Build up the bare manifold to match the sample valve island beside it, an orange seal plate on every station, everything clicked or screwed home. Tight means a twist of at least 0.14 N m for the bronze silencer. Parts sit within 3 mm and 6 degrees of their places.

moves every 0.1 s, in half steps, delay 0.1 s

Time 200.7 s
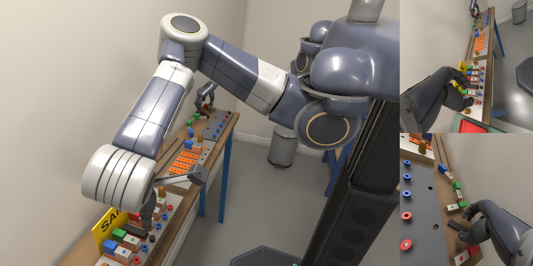C533 R513642532500600500411500455034t515522625i524571626m506571625r490540566l478539559e594603500 L478605328500600500524500403027t515474624i524433625m506433625r490460566l479461559e495529369

R501534502
R503532501
R502518499
hold
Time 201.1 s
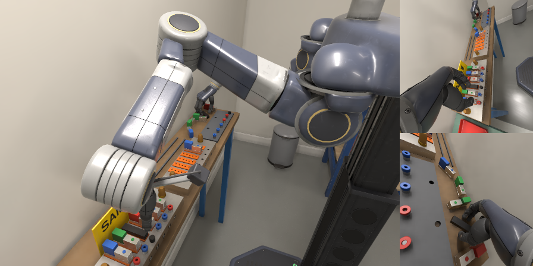C533 R513649532500600500411500455034t515522625i524571626m506571625r490540566l478539559e593604498 L478606328500600500524500403027t515474624i524433625m506433625r490460566l479461559e495529369

hold
R503498498
hold
hold
hold
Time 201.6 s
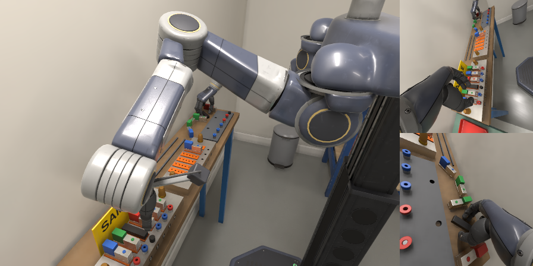C533 R513649532500600500411500455034t515522625i524571626m506571625r490540566l478539559e593604498 L478606328500600500524500403027t515474624i524433625m506433625r490460566l479461559e495529369

R502498499
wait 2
R502500499t500505500i500495500m500496501
Rt500506500i500494500
Rt500506500i500494500m500495500
Rt500505500i500493500m500494500
Rt500505500i500494500m500494500
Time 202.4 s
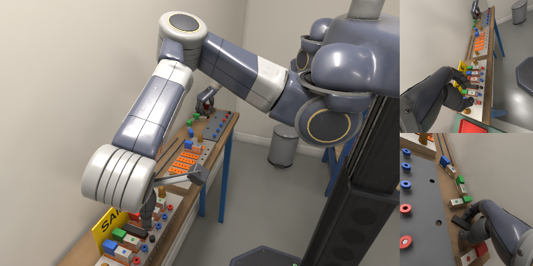C533 R513649532500600500411500455022t515528625i524565626m506567626r490540566l478539559e593604498 L478606328500600500524500403027t515474624i524433625m506433625r490460566l479461559e495529369

Rt500505500i500493500m500494500
Rt500505500m500494500
Rt500505499i499496499m500497499
R502500499t502515495i498492497m499494497r500500498l501500499
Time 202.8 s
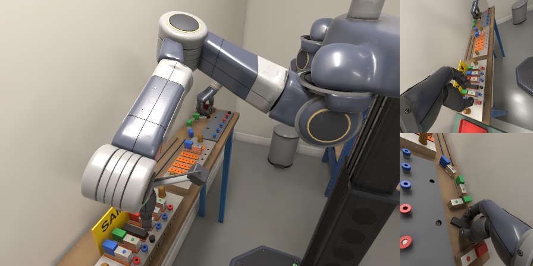C533 R513649532500600500411500455014t515531625i524560626m507561626r490540566l478539559e593604498 L478606328500600500524500403027t515474624i524433625m506433625r490460566l479461559e495529369

Rt503525490i498488495m499490494r500500497l501500497
Rt503527489i498487495m499488494
Rt503527489i498486494m500487494r500500497l501500497
R502494499t503526490r500500497
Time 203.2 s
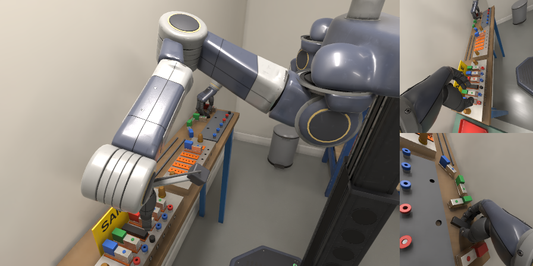C533 R513649533500600500411500455012t515533624i524559626m506560625r490540563l479539556e593604498 L478606328500600500524500403027t515474624i524433625m506433625r490460566l479461559e495529369

R502476499l500500498
R503452498i497486495r500500497l500500498
R502426492
R499412482500498500500r500500497l500501498
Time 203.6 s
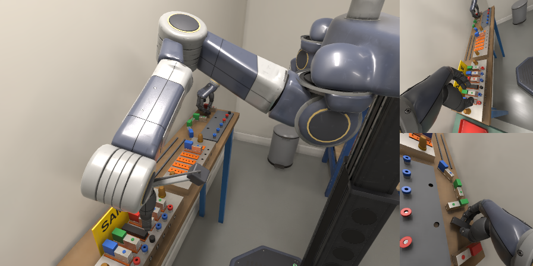C533 R513637532500600500411500455012t515532624i525559626m508560625r491540559l479539553e594602500 L478606328500600500524500403027t515474624i524433625m506433625r490460566l479461559e495529369

R493426451500490500500
R486448418500484500500e499502498
R483472402500480500500r499501499l500501499e497510490
R483488397499480498500e491516484
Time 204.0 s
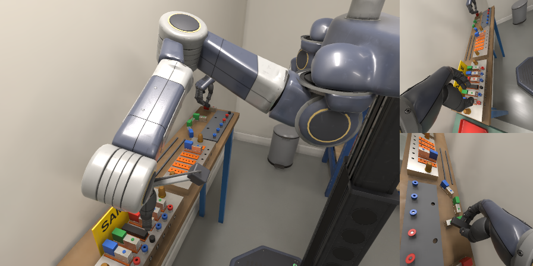C533 R510628517499600501416500446012t515532624i525559626m508560625r490540558l479540552e594603499 L478606328500600500524500403027t515474624i524433625m506433625r490460566l479461559e495529369

R482496395499480498500e487518482
R482496395498478501500r500501499l500501499e484518484
R482498395498478501500e481514483
R481500398500480500500e477512483
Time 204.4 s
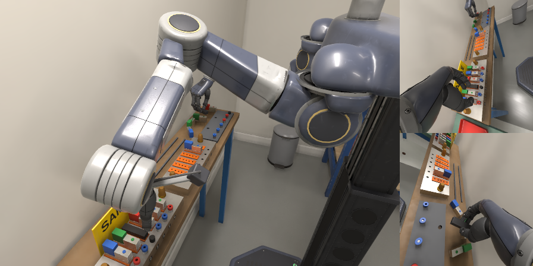C533 R506627494500600501426500433012t515532624i525559626m508560625r490541556l478542551e591607495 L478606328500600500524500403027t515474624i524433625m506433625r490460566l479461559e495529369

R479502399500480500500t504527490r500502499e473508485
R481502398498480501500
R480498396498480501500
R479496395500480500500
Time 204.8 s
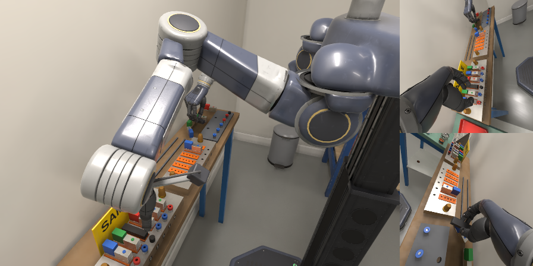C533 R501627471500600500437500422012t515532625i525559626m508560625r490543556l478542551e584609492 L478606328500600500524500403027t515474624i524433625m506433625r490460566l479461559e495529369

R481498394500478500500
R483498394500478500500e456494488
R485498393500480500500e454492487
R486500395498480501500e451492482
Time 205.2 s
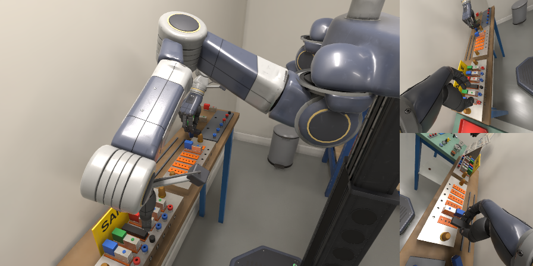C533 R497627448500600501450501413012t515532625i525559626m508560625r490543556l478542551e574608489 L478606328500600500524500403027t515474624i524433625m506433625r490460566l479461559e495529369

R486504395498480501500e449494476
R488512399498482501500e452494472
R491528424500486500500t505527489
R495542455498490501500
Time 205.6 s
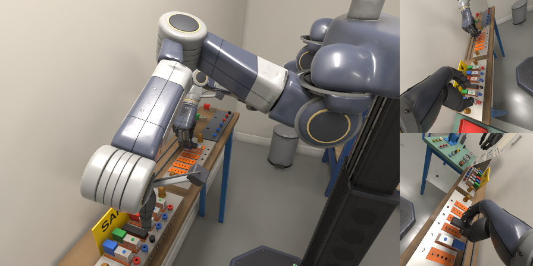C533 R493632426500600501464501407012t516532625i525559626m508560625r490543556l478542551e565607483 L478606327500600500524500403027t515474624i524433625m506433625r490460566l479461559e495529369

R500542479498496501500
R502532496
R503516501
hold
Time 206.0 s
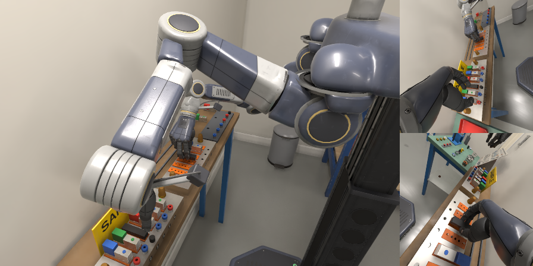C533 R493638424500600500464500407012t516533625i525559626m508560625r490543556l478542551e566609481 L478606328500600500524500403027t515474624i524433625m506433625r490460566l479461559e495529369

hold
hold
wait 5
R504500502
hold
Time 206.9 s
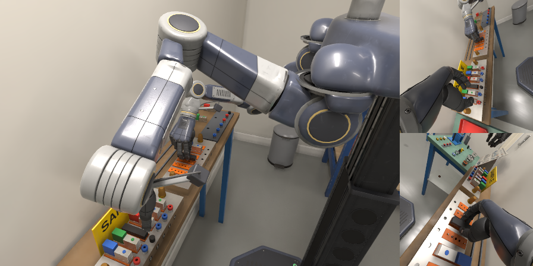C533 R493638424500600500464500407012t516533625i525559626m508560625r490543556l478542551e566609481 L478606327500600500524500403027t515474624i524433625m506433625r490460566l479461559e495529369

hold
hold
R498500501498504501500
R496500500497510502500
R498500501
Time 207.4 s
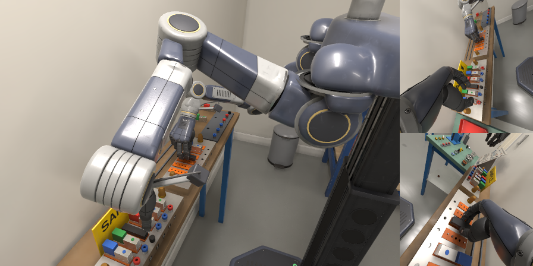C533 R493638424500600499461499408012t516533625i525559626m508560625r490543556l478542551e567610480 L478606327500600500524500403027t515474624i524433625m506433625r490460566l479461559e495529369

hold
R503502501
R503506501
R502506499
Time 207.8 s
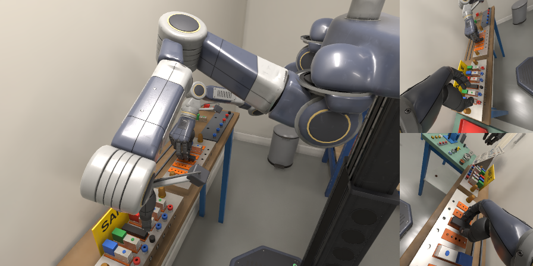C533 R493639425499600499460499408012t516533625i525559626m508560625r490543556l478542551e567610480 L478606327500600500524500403027t515474624i524433625m506433625r490460566l479461559e495529369

R502506499
hold
hold
Rt503527489m498488495
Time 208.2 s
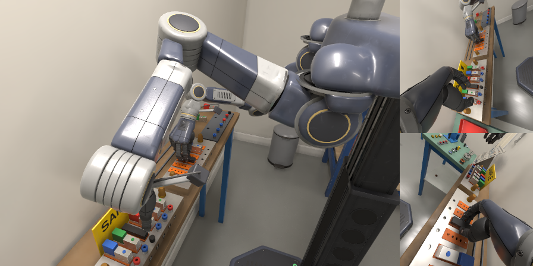C533 R492640424499600499460499408012t516533625i525559626m508560625r490543556l478542551e568611480 L478606327500600500524500403027t515474624i524433625m506433625r490460566l479461559e495529369

hold
hold
R503502501
R503504501
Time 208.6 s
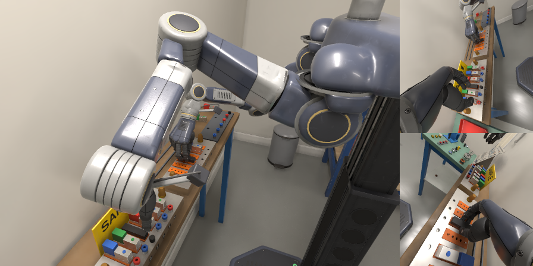C533 R493640424499600499460499408012t516533625i525559626m507560626r490543556l478542551e568611480 L478606327500600500524500403027t515474624i524433625m506433625r490460566l479461559e495529369

R503508501
R501508502
R502508503499500498500
R502504503
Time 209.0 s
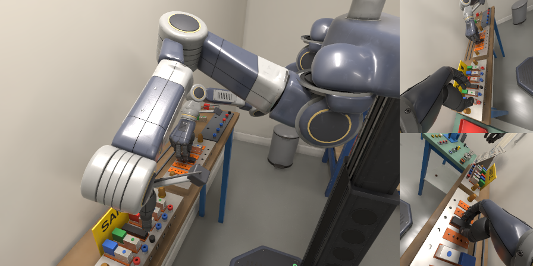C533 R493641424499600498460498408012t516533624i525559626m507560626r490543556l478542551e568611480 L478606327500600500524500403027t515474624i524433625m506433625r490460566l479461559e495529369

R501500502
R501494502
hold
hold
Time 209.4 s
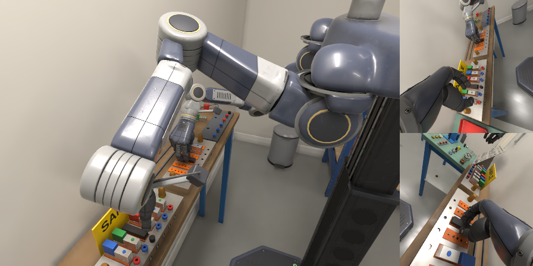C533 R493641424500600498460498408012t516533624i525560626m507561626r490543556l478542551e568611480 L478606327501600500524500403027t515474624i524433625m506433625r490460566l479461559e495529369

hold
Rt501514496i498492498m499494498
R501498502t501500500i500499500m500499500
Rt500498500i500501500m500501500
R503500501t500498500i500503500m500503500
Rt500497499i500504499m500504499
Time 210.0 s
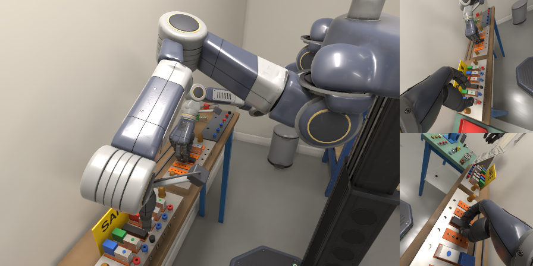C533 R492640424500600498460498408016t516530625i525561626m507562626r490543556l478542551e568611480 L478606327500600500524500403027t515474624i524433625m506433625r490460566l479461559e495529369

Rt500494499i500508499m500507499r500499502l500499501
Rt499495499i499506499m500504499r500496503l501497503
Rt499497500i499503500r500499505l500499504
R503496501t499497500i499503500m500503500r500499504l500499503
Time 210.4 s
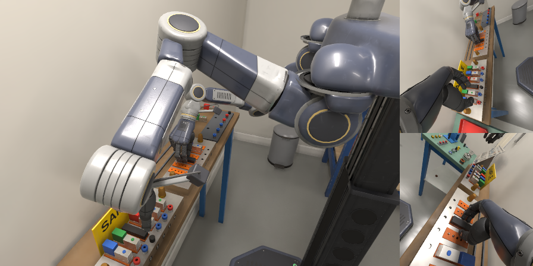C533 R493641425500600498460498408028t516525624i524568625m506568625r490540558l478540553e568611480 L478606327500600500524500403027t515474624i524433625m506433625r490460566l479461559e495529369

R503478501r500501505l500499506
R501458506500502500500t500498500m500503500
R503452533500514500500r500500503
R505456566501528502500r500500502e524494526
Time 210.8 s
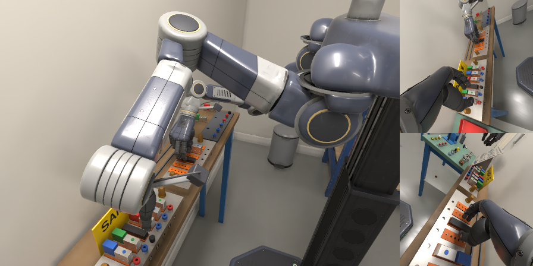C533 R492635426500600498459498409033t515523624i524571625m507571625r490541564l478539559e567609482 L478606327501600500524500403027t515474624i524433625m506433625r490460566l479461559e495529369

R508472590500538500500e540502526
R506488603500544500500r500499501e548510519
R503498606502546499500r500499501
R503502606502546499500
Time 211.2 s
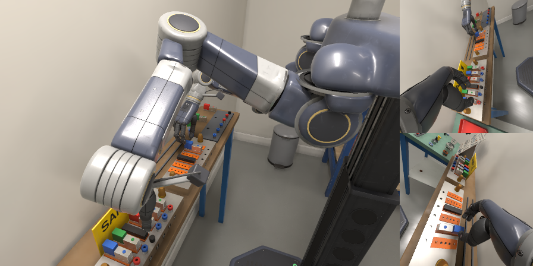C533 R493630446499600499433498426033t515523624i524571625m507572625r490540565l478539559e578611486 L478606328500600500524500403027t515474624i524433625m506433625r490460566l479461559e495529369

R505500605502546499500
R507498604502548499500
R507502604502546499500
R507506602502544499500e525500507
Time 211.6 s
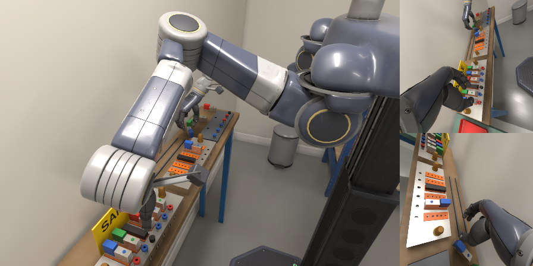C533 R494630470500600499411499454033t515523624i524571625m506572625r490540566l478539559e585613486 L478606328500600500524500403027t515474624i524433625m506433625r490460566l479461559e495529369

R505524578502534499500e522504502
R503542546502522499500
R502544520
R502532503501502502500
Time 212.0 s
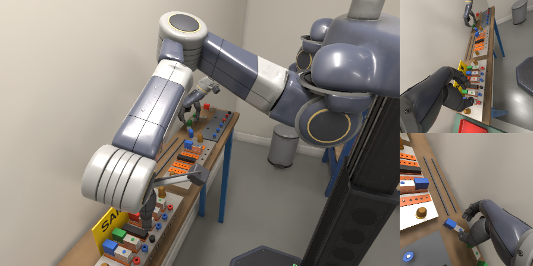C533 R494637485500600499403500475033t515523624i524571625m506572625r490540566l478539559e590615485 L478606328500600500524500403027t515474624i524433625m506433625r490460566l479461559e495529369

R502518499
R502506499
hold
hold
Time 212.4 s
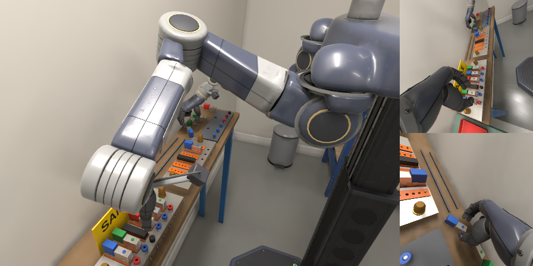C533 R494640485500600500403500475033t515523624i524571625m506572625r490540566l478539559e590616483 L478606328500600500524500403027t515474624i524433625m506433625r490460566l479461559e495529369

hold
hold
hold
R502498496
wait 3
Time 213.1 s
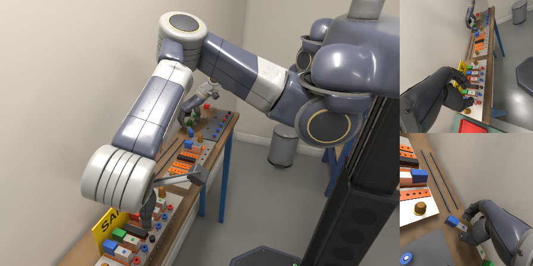C533 R494640485500600500403500475033t515523624i524571625m506572625r490540566l478539559e590617483 L478606328500600500524500403027t515474624i524433625m506433625r490460566l479461559e495529369

R502514499
R502530499
R502532499
R502524499
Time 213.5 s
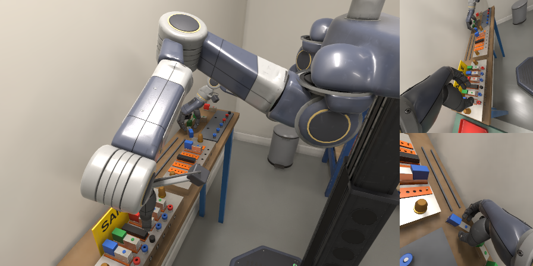C533 R494645484500600500403500475033t515523624i524571625m506572625r490540566l478539559e591618481 L478606328500600500524500403027t515474624i524433625m506433625r490460566l479461559e495529369

R502512499
hold
hold
Rt500503500i500496500m500496500
R502500499t500504500i500495500m500495500
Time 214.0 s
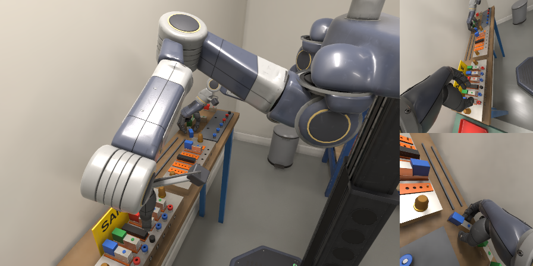C533 R494647484500600500403500475032t515523624i524570625m506571625r490540566l478539559e592618481 L478606328500600500524500403027t515474624i524433625m506433625r490460566l479461559e495529369

Ri500495500m500495500
Rt500503500i500495500m500495500
R502500499t500503500i500495500m500495500
Ri500495500m500495500
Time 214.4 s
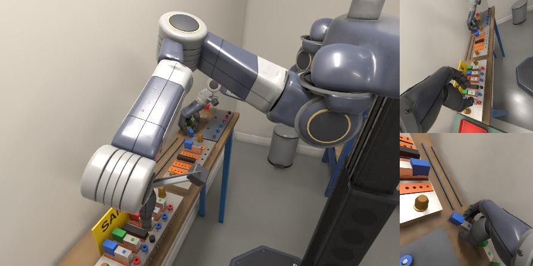C533 R494647484500600500403500475021t515528624i524564626m506564625r490540566l478539559e592618480 L478606328500600500524500403027t515474624i524433625m506433625r490460566l479461559e495529369

Rt500503500i500494500m500495500
Rt500503500i500494500m500495500
Rt500504501i500499500m500495500
Rt500503499i499497499m500498499
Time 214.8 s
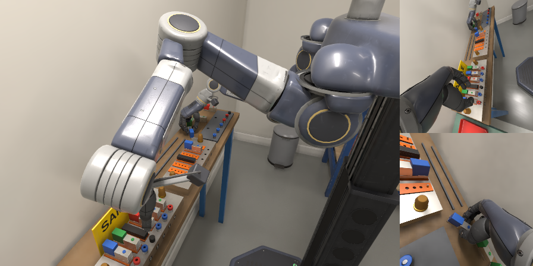C533 R494647484500600500403500475015t515529625i524559626m507559626r490540566l478539559e592618480 L478606328500600500524500403027t515474624i524433625m506433625r490460566l479461559e495529369

Rt501513496i498492497m499495497r500500498l501501498
Rt502522491i498487495m499490494r500500497
Rt502525491i498487495m499489495l501501497
Ri498486495m499488495r500500497
R502486499r500500497l500500498
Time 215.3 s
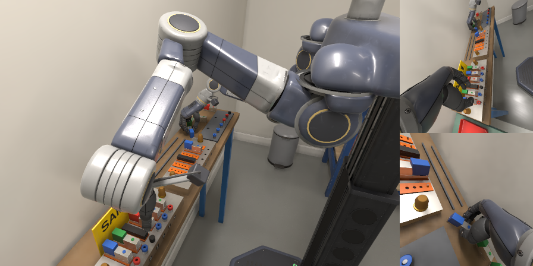C533 R494647484500600500403500475012t515531624i524558625m506558625r490540562l479540556e592618480 L478606328500600500524500403027t515474624i524433625m506433625r490460566l479461559e495529369

R502462499r500500497l500500498
R501436497500502500500t503525491r500500497l500500498
R502414492500506500500e480474534
R504414475500518500500m500489495r500501497l500501498
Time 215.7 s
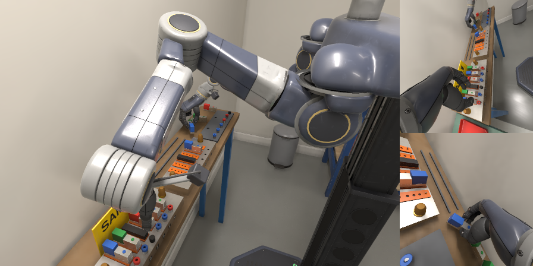C533 R494635484500600500403500477012t515530624i524558626m505558625r490540559l479540554e589615485 L478606328500600500524500403027t515474624i524433625m506433625r490460566l479461559e495529369

R501436449500540500500
R498462432500554500500
R497482426500558500500r499501499l500501498
R496494424500560500500
